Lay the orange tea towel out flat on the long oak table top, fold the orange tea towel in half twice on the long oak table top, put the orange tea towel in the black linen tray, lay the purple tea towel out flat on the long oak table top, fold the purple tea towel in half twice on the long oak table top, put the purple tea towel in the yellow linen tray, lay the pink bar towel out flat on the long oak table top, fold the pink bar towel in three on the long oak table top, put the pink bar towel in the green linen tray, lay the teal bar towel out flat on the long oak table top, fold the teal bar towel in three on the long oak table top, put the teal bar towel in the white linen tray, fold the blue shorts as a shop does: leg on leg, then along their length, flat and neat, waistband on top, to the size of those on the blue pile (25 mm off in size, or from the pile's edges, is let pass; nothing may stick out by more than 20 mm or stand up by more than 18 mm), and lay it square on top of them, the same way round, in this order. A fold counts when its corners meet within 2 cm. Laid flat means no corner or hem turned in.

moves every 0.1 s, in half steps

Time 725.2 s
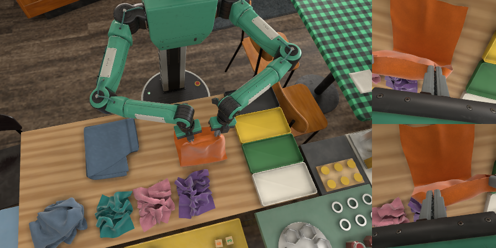C566 R516779350517598490596486525002e421745383 L547781357490598484597514522003e622723427

R489514535 L492516537e513502509
R491518533498500500500 L494518536498500498500
R493520533 L494520536
R493520531498502500500 L494522536
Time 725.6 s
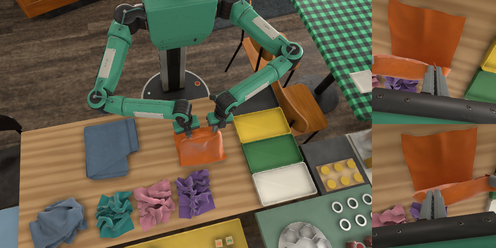C566 R515783356517598489596486525002e417748385 L545785364490598483597513521003e624724429

R491520533498502500500 L492522535498500500500
R491522533498500500500 L492522535
R489520535498500500500 L492520535498500500500
R489520535498500500500 L492520535
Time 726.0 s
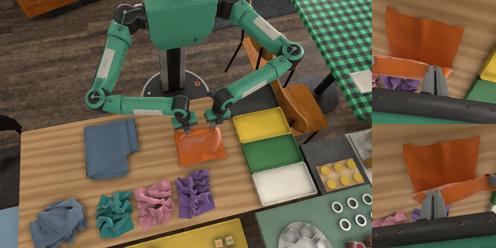C566 R513788363518598487596486525002e414751387 L544789370490598481597514521003e626726431

R489520533498500500500 L493522533
R491524529 L493524529
R493526525 L495526526
R494526523502500502500 L497528526
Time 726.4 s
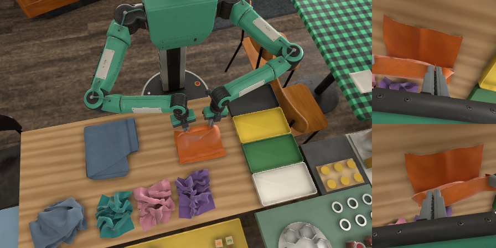C566 R512793368518598487596486525002e411754388 L542795375490598481597514521003e627729432

R494526523 L497528526502500500500
R492526523502500500500 L495526526
R492526523 L496526524502500500500
R492526523502500500500 L496528524
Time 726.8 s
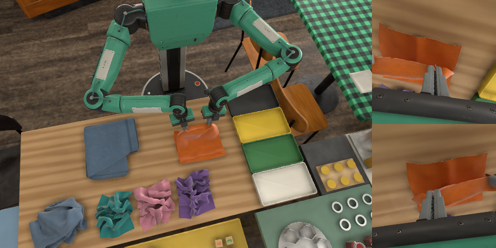C566 R510799373518598488596486525002e409757390 L541801380490598483597514521003e628732433

R494526523 L495528526502500500500
R494526523502502502500 L497528526502500500500
R492526523 L498526524
R494516516502500500500 L498518518502500498500
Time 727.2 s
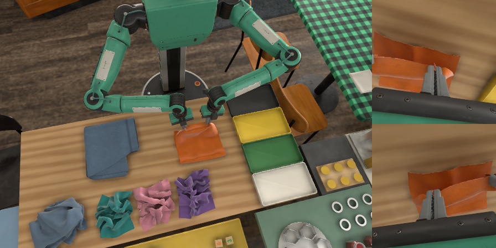C566 R509805377517598490596486525002e408760391 L540806384489598484597514521003e628736434

hold
hold
hold
hold
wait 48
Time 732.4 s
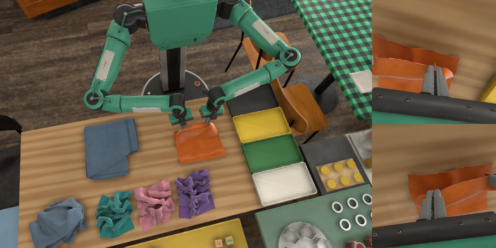C566 R509805377517598490596486525002e408760392 L540807384490598484597513521003e628736433

hold
hold
hold
hold
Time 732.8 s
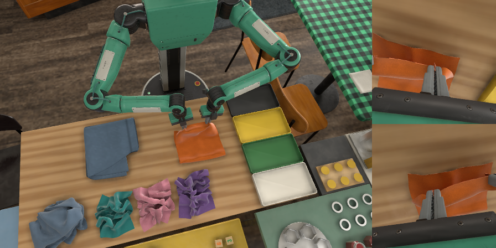C566 R509805377517598490596486525002e408760392 L540807384490598484597513521003e628736433

hold
hold
hold
hold
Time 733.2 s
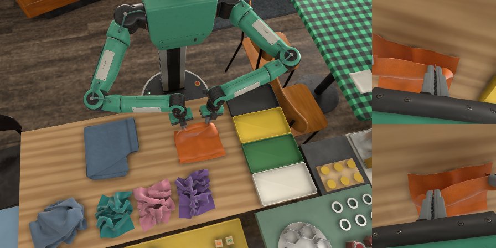C566 R509805377517598490596486525002e408760392 L540807384490598484597513521003e628736433

hold
hold
hold
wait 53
R503484490 L507484491
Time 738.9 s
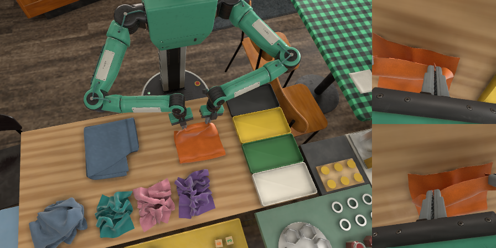C566 R509805377517598490596486525002e408760392 L540807384490598484597513521003e628736433

R506470478500500502500 L511468475502500500500
R509464471 L513460469
R507464471 L513462473502500500500
R507464473502502500500 L513460473
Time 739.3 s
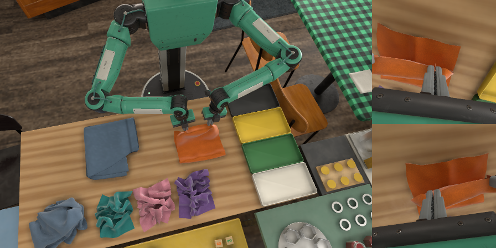C566 R511798371517598491596486525002e411756389 L542800378489598485597514522003e628732433

R507466473 L513460473
R509466471502500502500 L513462473502500500500
R509464469 L513462473
R509464469 L511462471
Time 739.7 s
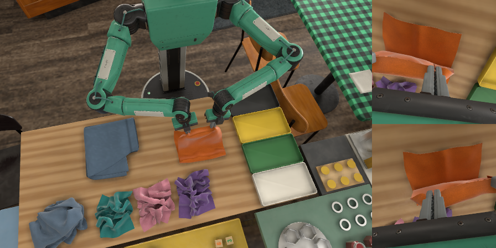C566 R514792364516598492596486525002e415752387 L544792371489598486597514522003e627729432

R509464469500500502500 L511464471
R507470467502500502500 L511468467504500500500
R508476465504502502500 L510474463506500501500
R508480463506502501500 L510478461506500501500
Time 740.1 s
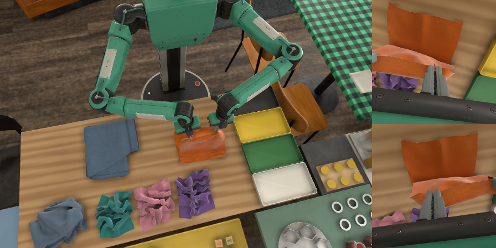C566 R516786357515599494596487524002e419748384 L547785364488599489597514522003e624726430

R506478460506500501500 L510480461504500500500
R506476460504500502500 L510478463504500500500
R508476461504500502500 L511478465504500500500
R508476461504500502500 L511476465506500501500
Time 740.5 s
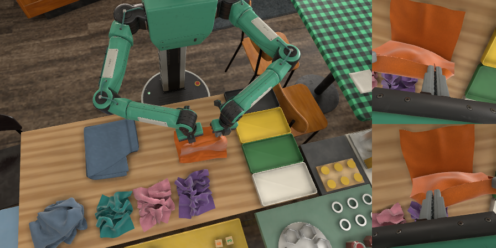C566 R518781348514599498596487524002e425745382 L548781355487599493596514522003e620724426

R508476463504500500500 L512474463506500501500e474486479
R506476462504500502500e537488494 L512474463504500500500
R506476462504500502500 L514476463504500500500
R508488459 L514490459
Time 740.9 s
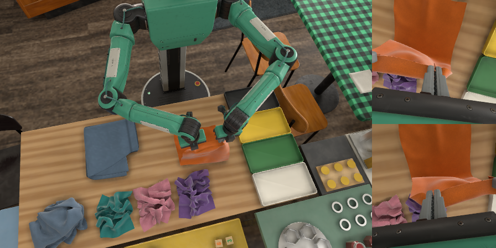C566 R520777339513599502596486523002e432741381 L551776346486599497596515523003e615722423

R511496453 L515498453
R511504451 L515504451
R510504455 L515504453
R505502474 L509502473
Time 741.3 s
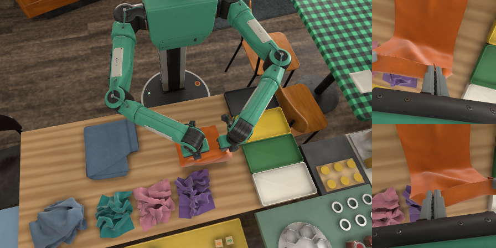C566 R522777329513599503596487523002e440739380 L553777335486599497596515523003e607723419

R499498492 L505498492
hold
L502498504
hold
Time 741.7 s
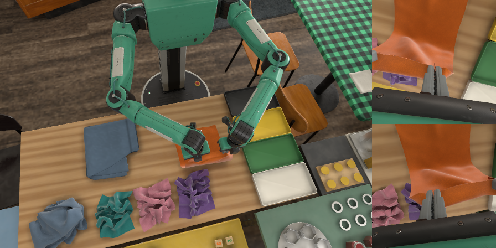C566 R523777328513599502596487523002e440738380 L554777334486599497596514523003e606723418

hold
hold
hold
hold
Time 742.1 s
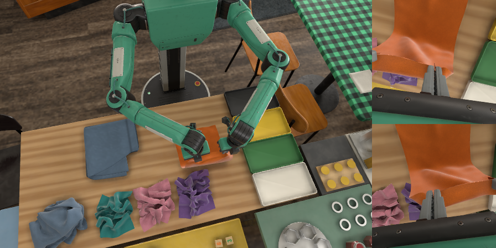C566 R523777327513599502596487523002e440738380 L554777334486599497596514523003e606723418

R494506518 L500506516498500498500
R491512531498500500500 L497514530
R488514537496500500500 L494516536496500498500
R488514537496500500500 L492516535
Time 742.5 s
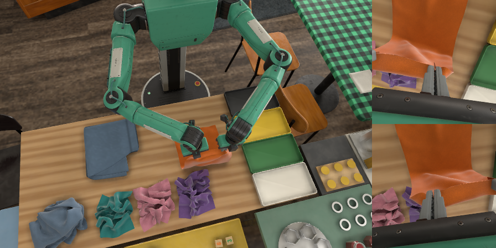C566 R522779332514599501596487524002e436741381 L553779338487599495596514523003e610724420

R488516537496502500500 L492518535496500500500
R490518537496502500500 L492518535496500500500
R490516539496500500500 L495516534496500498500
R490514539 L494516536496500498500
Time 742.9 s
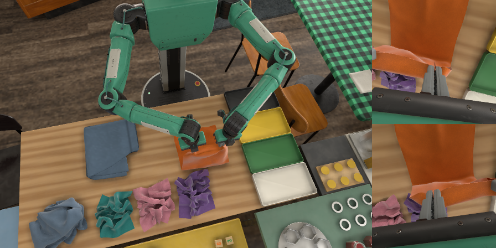C566 R520783340514599498596487523002e430744382 L551783345488599492597514522002e615725423

R490516539496500500500 L494516536
R490518539496500500500 L494514536496500500500
R490516539496500500500 L494514538
R488514537 L492514535496500498500
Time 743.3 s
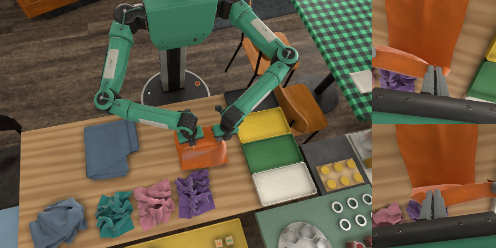C566 R518786347515599495596487524002e424747383 L550786352488599489597514522003e620727426

R489518535498500500500 L495520534e509504507
R491524531e485522509 L495524530e509506507
R491526529 L495524530
R491526529498500500500 L495524530500500500500
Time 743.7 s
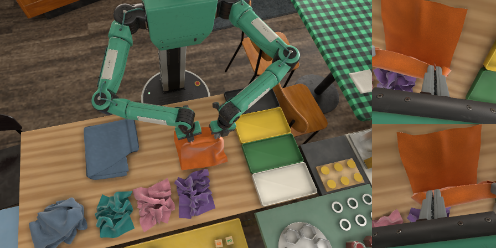C566 R517791354515599494596487524002e421751385 L548791358489599488597514522003e622728428

R491522529 L495524530498500500500
R491524531 L493524531
R491524529 L493524531
R491524529 L493524531
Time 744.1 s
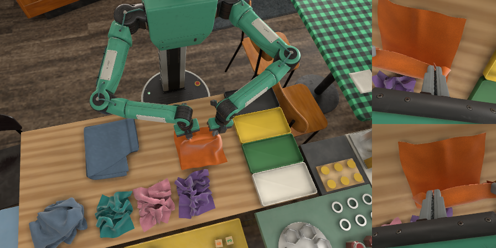C566 R515796359516599493596487524002e417754387 L547796363489599487597514522002e624730430

R491524529 L495524532
R491522529498500500500 L497522530
R494512520 L498514520498500500500
hold
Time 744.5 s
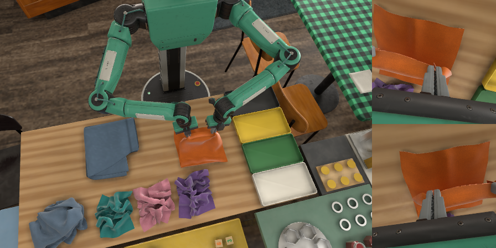C566 R514801364516598492596486525002e415757388 L546801368488598487597514521003e626732431

hold
hold
hold
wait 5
R497510512502500502500 L501508512502500498500
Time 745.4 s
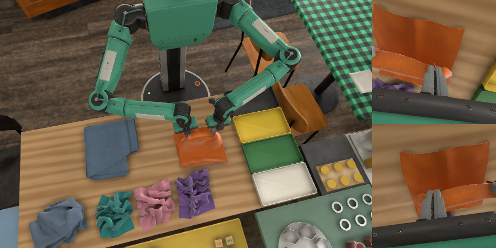C566 R514801364516598492596487524002e415757388 L546801368488598487597514522003e626732431

R496520520 L500516520
R495524526 L500520524502500498500
R495520526502502504500 L500520522502500498500
R494520523 L498520522502500496500
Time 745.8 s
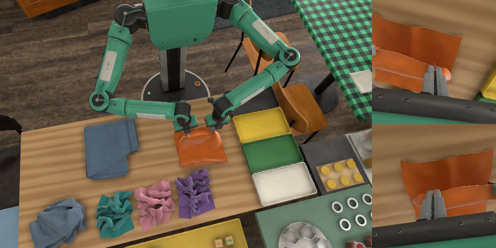C566 R514806369514599494596488524002e415759389 L545805372489599488597513522003e626734432

R494520523 L498522522
R493520525502500502500 L498522524502500498500
R493520527502500504500 L498520524504500498500
R495518528 L498520524
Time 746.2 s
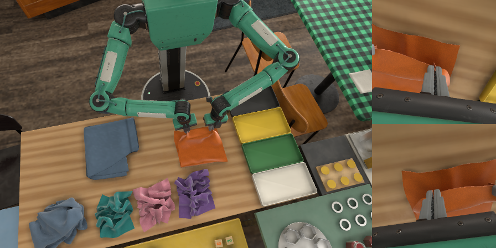C566 R513810373512599494597489524002e414761390 L545810376491599490597511522003e626736432

R495518526502500504500 L498520524502500498500
R494520522504500504500 L498520522504500498500
R494522520506500505500 L496522520506500497500
R494522520506500505500 L496522520506500497500
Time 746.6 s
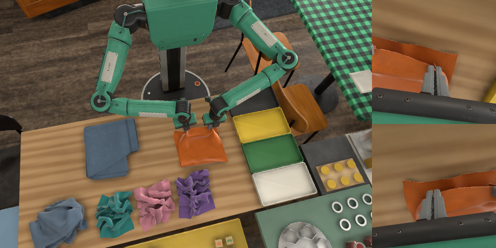C566 R512815377510599497597491523002e415763391 L544815380492599494597509522002e625739432

R492522519506500505500 L496522520506500497500
R492520517506500505500 L496520520508498499500
R492518515504500504500 L496520518506498499500
R495512512502500504500 L499512512504500498500
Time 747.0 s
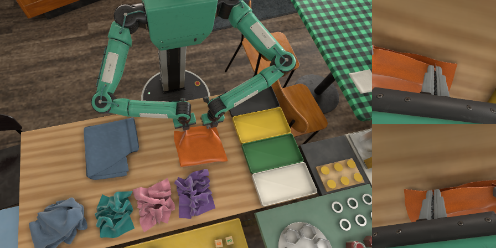C566 R511819380507600500597493523002e415765392 L543819383493600498597507523003e624741431

hold
hold
hold
R498500504500500504500 L500504504500500496500
R498500504499500506500 L499506506501500494500
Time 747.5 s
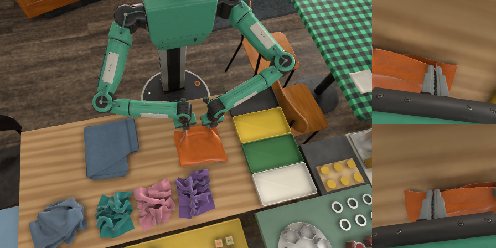C566 R511819380505600501597495523002e416765391 L543820383494600499597506523002e623741431

R497502506499500506500 L499508506501500494500
R497500506499500506500 L500508504501500494500
R497500506499502506500 L499508506503500492500
R497500506499502506500 L499508506503500492500
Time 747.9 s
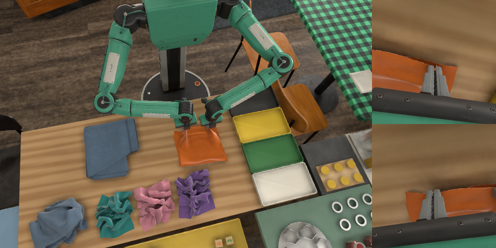C566 R511820381501600500597499523002e418765391 L542821384499600500597501523002e621741429

R494502503500500504500 L495510506
R490502501 L494510503
R488502503 L492508503
R490502503 L491508505
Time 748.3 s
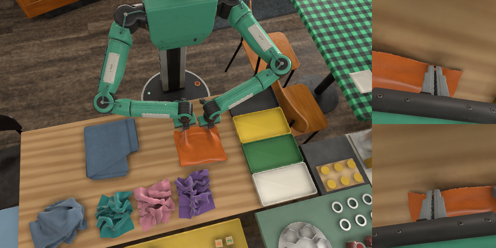C566 R509821381500600500597500523002e417765391 L541823384500600500597500523002e619742428

R492506503 L494510503
R494508503 L498510502
L500506500
hold
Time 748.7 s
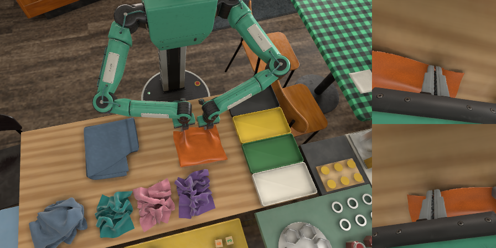C566 R508822381500600500597500523002e416765391 L540824384500600500597500523002e618743427

L502506502
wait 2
R500502502
R504504504
R506506505
R506508505
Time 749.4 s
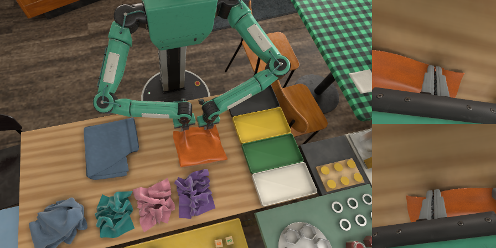C566 R509823381500600500597500523002e417766391 L540824384500600500597500523002e618743427

R506508505
R506506505
R506504503
R504504502
